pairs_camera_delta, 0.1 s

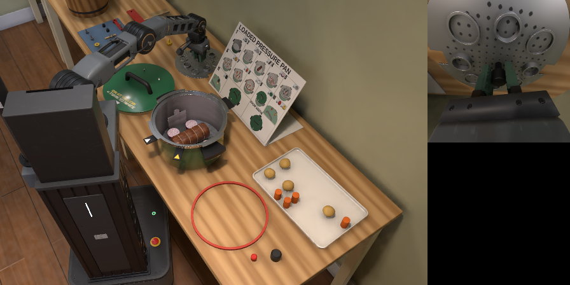R -64 -392 1910, 7 57 82, -78 -48 40, 25. Base. Camera 1254, 0 -64 -77

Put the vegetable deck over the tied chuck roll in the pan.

position x=-1 y=-12 z=-13 grip=-25 | base forward=+0 left=+0 turn_left=+0.0
